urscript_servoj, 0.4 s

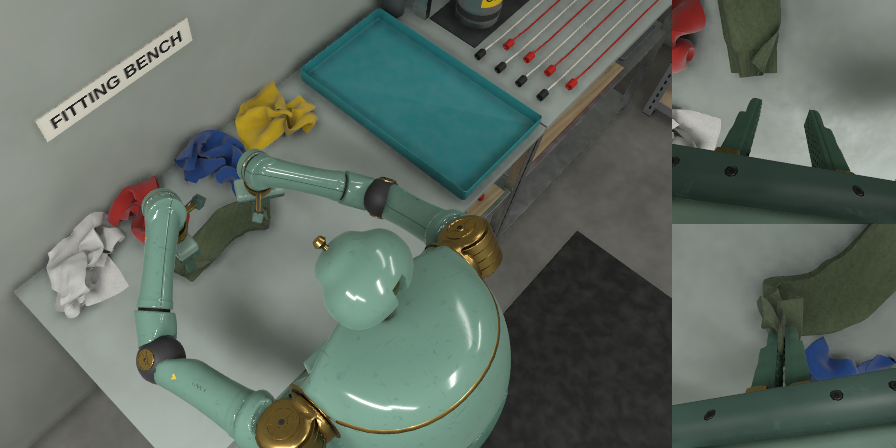R joints 66 13 -44 80 84 -134 -59, 626 -109 838, 18 -8 -98, 53 85 3, 5. L joints 85 16 -59 76 120 -143 11, 605 137 915, 0 0 -100, -100 9 0, 45. Torso joints 242. Base. Camera -127 427 2330, 34 -36 -87, -73 -69 1
servoj([1.1448, 0.2272, -0.7711, 1.3978, 1.4661, -2.3324, -1.0214]) # right
rq_move(244) # right
servoj([1.4775, 0.2748, -1.0218, 1.3182, 2.1023, -2.4994, 0.1967]) # left
rq_move(151) # left
set_torso([0.242])
set_base([0.000, 0.000, 0.0000])

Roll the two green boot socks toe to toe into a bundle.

servoj([1.1465, 0.2185, -0.7813, 1.3972, 1.4409, -2.3143, -1.0465]) # right
rq_move(255) # right
set_base([0.000, 0.000, -0.0001])
